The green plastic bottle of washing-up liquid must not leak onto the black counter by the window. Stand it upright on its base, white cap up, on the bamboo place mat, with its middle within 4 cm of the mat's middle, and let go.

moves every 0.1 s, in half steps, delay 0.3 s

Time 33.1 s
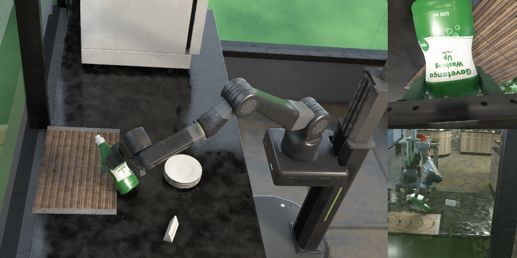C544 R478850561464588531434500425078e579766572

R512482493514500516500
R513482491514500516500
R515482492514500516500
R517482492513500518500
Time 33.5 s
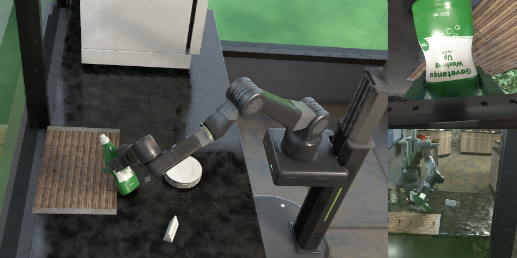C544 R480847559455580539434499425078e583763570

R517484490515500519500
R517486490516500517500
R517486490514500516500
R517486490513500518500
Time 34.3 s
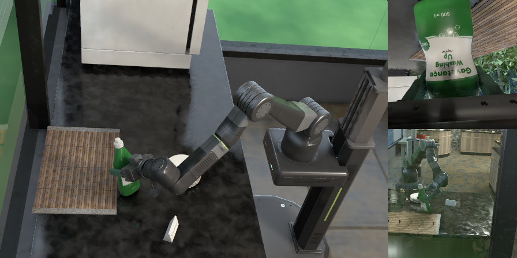C544 R486841555436554555434498425078e588761564

R516490494511500513500
R514490494509500513500
R512490493507500510500
R509492496508500509500
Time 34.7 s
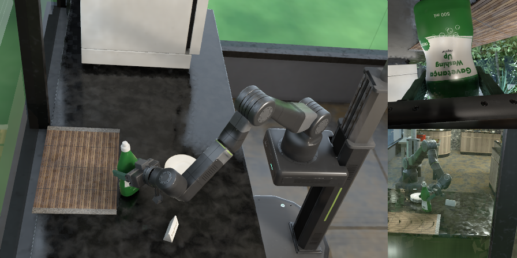C544 R488839552431542559434498425078e589763561

R507494498507500506500
R506494500503500505500
R504494499501500504500
hold
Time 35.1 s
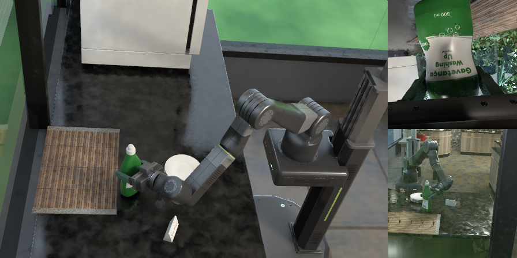C544 R491838550428531562435498424078e590765559

R504496501502500501500
hold
hold
R501494502
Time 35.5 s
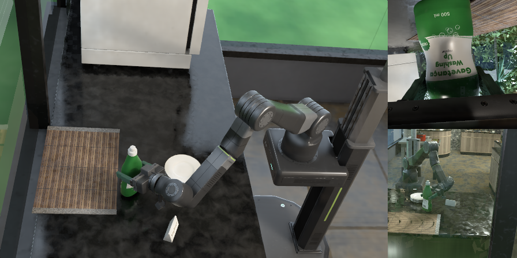C544 R491838550427528562435497424078e590765558

R499490504
R495486505
R492486506
R487488509500498500500
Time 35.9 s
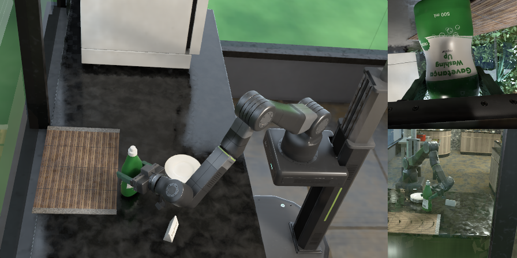C544 R491838550427528562435498424078e590765558

R484490512500496500500
R477492514500494500500
R473494515500494500500
R468496516500494500500
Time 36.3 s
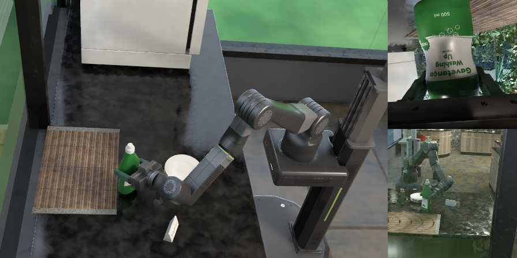C544 R489836551426528562435498424078e589765559

R466496517499494502500
R464494519499494502500
R462494523500492500500
R459496522500492500500
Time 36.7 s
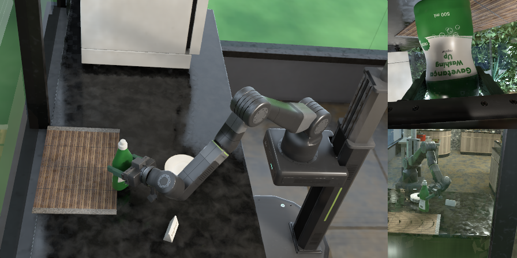C544 R482835554424528558439498421078e586765562

R457498521500492500500
R457498521500492500500
R458496523500492500500
R458494523500492500500
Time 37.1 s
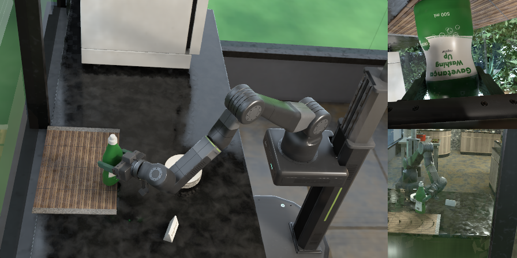C544 R472835558421528554443498418078e582767566

R456494523499492502500
R457496521499492502500
R458496523500492500500
R460494522500492500500
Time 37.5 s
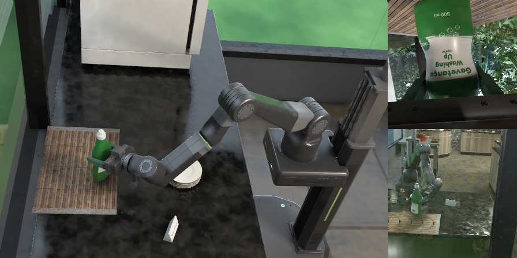C544 R462835563418528549448498415078e577770571

R465492521500492500500
R468496518500492500500
R468498516500494500500
R471500513499494502500
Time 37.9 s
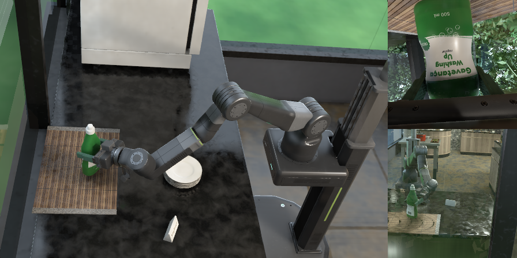C544 R452835567415528545453498412078e573773576

R478500512
R482500513500496500500
R485500510
R490498507500498500500
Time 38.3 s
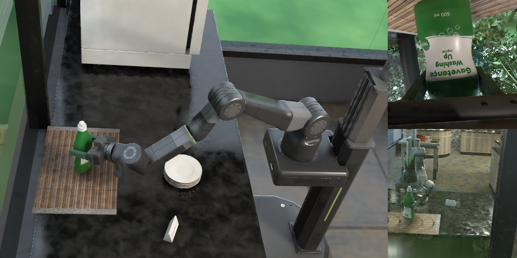C544 R445836570413527540457498410078e570776579

R496500505500498500500
hold
hold
hold
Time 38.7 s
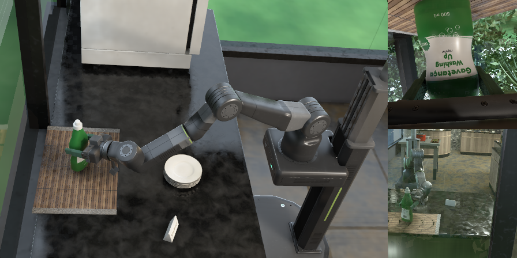C544 R442837572412528539459498409078e568779581

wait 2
R501498502
R501500502
R503500503
R504498501
R502498501
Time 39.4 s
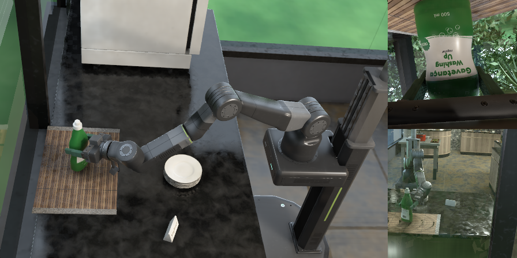C544 R442837572412528538459498409078e568779581

R502500501
R504500501
R504500501
hold
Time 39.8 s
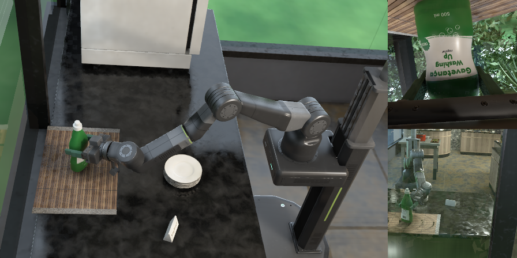C544 R442838572412528538459498409078e567780581

R501498502
R501498502
R503500503
hold
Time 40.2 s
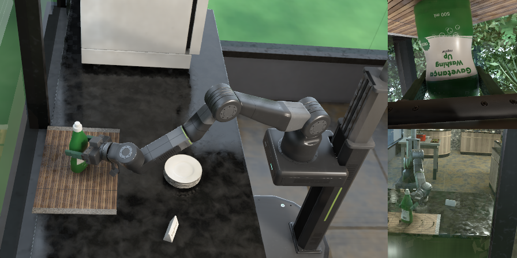C544 R442839572412528538459498409078e567780581

R503498503
R502498501
R502500501
R502502501
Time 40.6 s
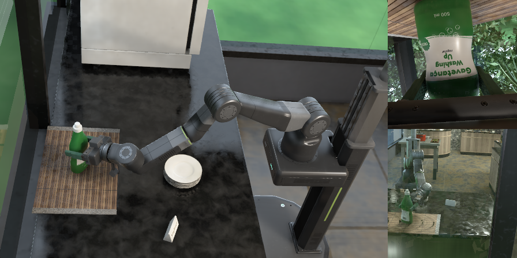C544 R442840572412528538459498409078e567781581

R502496501
hold
hold
R503496503
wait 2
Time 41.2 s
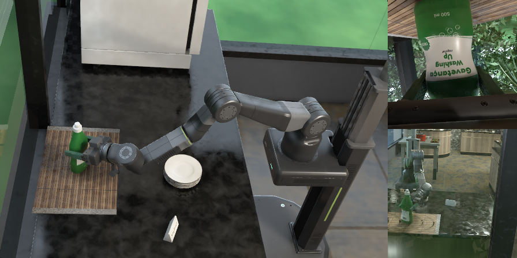C544 R442840572412528538459498409078e567781581

R501496502500500500507
hold
R504496501500500500514
R504498501500500500504
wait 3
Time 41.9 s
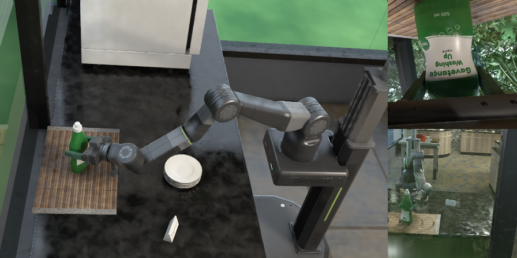C544 R442839572412528538459498409090e567781581

R501498502
R501498502500500500528
hold
hold
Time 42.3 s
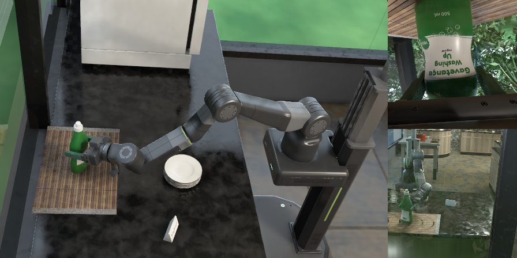C544 R442840572412528538459498409082e567781581

hold
hold
hold
hold
hold
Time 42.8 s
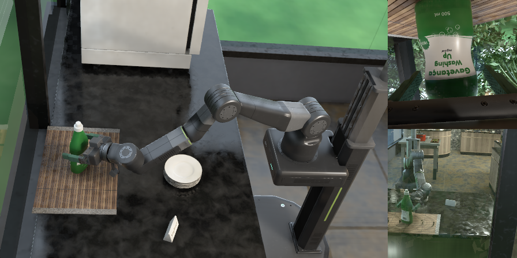C544 R442840572412528538459498409110e567781581

R506494500
R511490497
R518484495
R525482493
R532476488
R537472486
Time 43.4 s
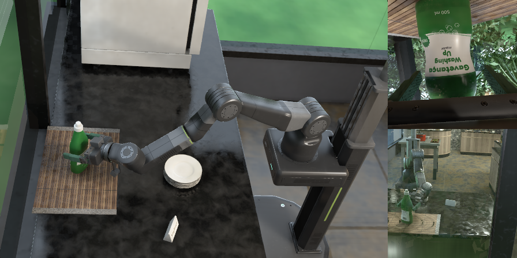C544 R443839571412528538460498409110e568780581

R542468483
R546466484
R549464483
R549464483499500502500
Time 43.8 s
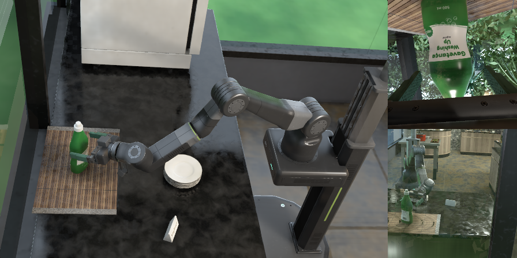C544 R449834569412528538460498409110e572772580

R547466482
R547466482
R544468483
R539472486
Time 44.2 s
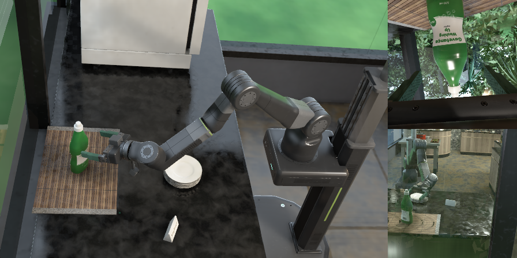C544 R460826564412527538460497408110e578762578

R532476488
R527480493
R520484495
R513490498
